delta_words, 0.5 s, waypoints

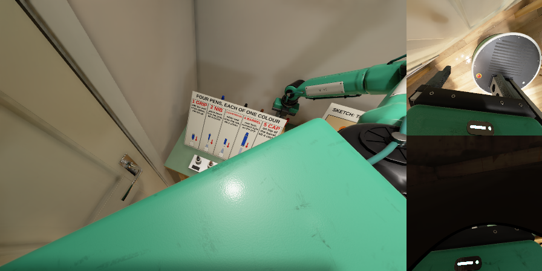R 405 739 530, 0 100 0, 93 0 -38, 11. L -296 974 -123, 0 100 0, 90 0 43, 110. Base. Head -26 60. Camera 1620, 0 87 50, 100 0 0

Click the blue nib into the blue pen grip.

R left 17 up 193 near 13 cw 1 close 11 L right 0 tipaway 0 B500500500
